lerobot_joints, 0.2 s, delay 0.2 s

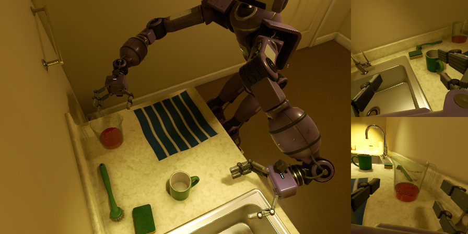R joints 91 45 -56 69 -25 23 -81, 812 87 96, 45 89 -8, 89 -45 -6, 128. L joints 139 64 123 83 120 103 -126, 556 659 170, 93 -20 -30, -21 -98 0, 128. Torso joints 380. Camera 857 834 932, -26 -56 -79, -91 42 0
{"right_j1.pos": 90.6, "right_j2.pos": 45.3, "right_j3.pos": -56.1, "right_j4.pos": 69.0, "right_j5.pos": -25.4, "right_j6.pos": 22.9, "right_j7.pos": -81.5, "right_grip.pos": 100, "left_j1.pos": 139.3, "left_j2.pos": 64.1, "left_j3.pos": 123.2, "left_j4.pos": 83.1, "left_j5.pos": 120.5, "left_j6.pos": 102.5, "left_j7.pos": -126.5, "left_grip.pos": 100, "t1.pos": 380.1}

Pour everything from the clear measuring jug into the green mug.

{"right_j1.pos": 90.8, "right_j2.pos": 44.5, "right_j3.pos": -56.3, "right_j4.pos": 68.4, "right_j5.pos": -25.7, "right_j6.pos": 22.3, "right_j7.pos": -81.6, "right_grip.pos": 100, "left_j1.pos": 139.6, "left_j2.pos": 64.6, "left_j3.pos": 122.8, "left_j4.pos": 82.3, "left_j5.pos": 120.2, "left_j6.pos": 102.2, "left_j7.pos": -125.8, "left_grip.pos": 100, "t1.pos": 379.8}
